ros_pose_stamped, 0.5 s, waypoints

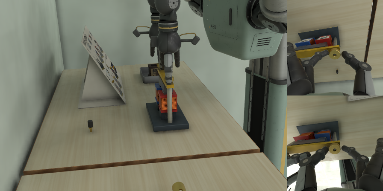R 382 -9 182, -2 0 -100, -30 -95 1, 34, tips 0 -27 145, 23 102 129, 0 25 146, -23 102 129. L 428 159 182, -1 -1 -100, 47 88 -1, 35, tips 0 27 145, 23 -102 129, 0 -25 146, -23 -99 133. Base. Camera 880 1139 517, -32 -88 -34, -93 36 -5
right_pose: {position: {x: 0.3822, y: -0.0087, z: 0.1823}, orientation: {x: 0.989, y: -0.151, z: -0.008, w: 0.003}}
right_gripper: {position: 0.0343}
right_thumb: {thumb_x: 0.0000, thumb_y: -0.0269, thumb_z: 0.1450}
right_index: {index_x: 0.0230, index_y: 0.1020, index_z: 0.1293}
right_middle: {middle_x: 0.0000, middle_y: 0.0251, middle_z: 0.1462}
right_ring: {ring_x: -0.0230, ring_y: 0.1024, ring_z: 0.1293}
left_pose: {position: {x: 0.4280, y: 0.1588, z: 0.1820}, orientation: {x: -0.244, y: -0.970, z: 0.004, w: 0.002}}
left_gripper: {position: 0.0346}
left_thumb: {thumb_x: 0.0000, thumb_y: 0.0269, thumb_z: 0.1448}
left_index: {index_x: 0.0230, index_y: -0.1024, index_z: 0.1293}
left_middle: {middle_x: 0.0000, middle_y: -0.0254, middle_z: 0.1461}
left_ring: {ring_x: -0.0230, ring_y: -0.0986, ring_z: 0.1327}
base: {forward: 0.0000, left: 0.0000, turn_left: 0.000}

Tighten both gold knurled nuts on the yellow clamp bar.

right_pose: {position: {x: 0.3821, y: -0.0091, z: 0.1818}, orientation: {x: 0.930, y: 0.368, z: -0.008, w: -0.002}}
right_gripper: {position: 0.0254}
right_thumb: {thumb_x: 0.0000, thumb_y: -0.0224, thumb_z: 0.1450}
right_index: {index_x: 0.0230, index_y: 0.1022, index_z: 0.1291}
right_middle: {middle_x: 0.0000, middle_y: 0.0216, middle_z: 0.1462}
right_ring: {ring_x: -0.0230, ring_y: 0.1023, ring_z: 0.1301}
left_pose: {position: {x: 0.4275, y: 0.1583, z: 0.1814}, orientation: {x: 0.276, y: -0.961, z: 0.003, w: 0.005}}
left_gripper: {position: 0.0260}
left_thumb: {thumb_x: 0.0000, thumb_y: 0.0219, thumb_z: 0.1448}
left_index: {index_x: 0.0230, index_y: -0.1018, index_z: 0.1296}
left_middle: {middle_x: 0.0000, middle_y: -0.0214, middle_z: 0.1461}
left_ring: {ring_x: -0.0230, ring_y: -0.1026, ring_z: 0.1290}
base: {forward: 0.0000, left: 0.0001, turn_left: 0.000}
